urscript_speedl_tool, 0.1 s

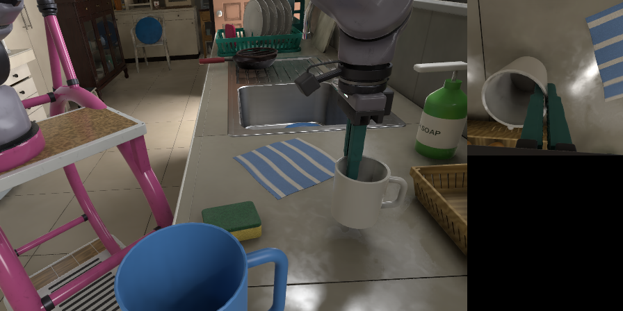R 173 287 443, 0 100 0, -2 0 100, 4. Camera 1291, -3 49 87, 100 6 0

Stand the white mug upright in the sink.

speedl(in_tool([0.025, 0.220, -0.045, 0.00, 0.00, 0.00]), a=5)
rq_move(255)
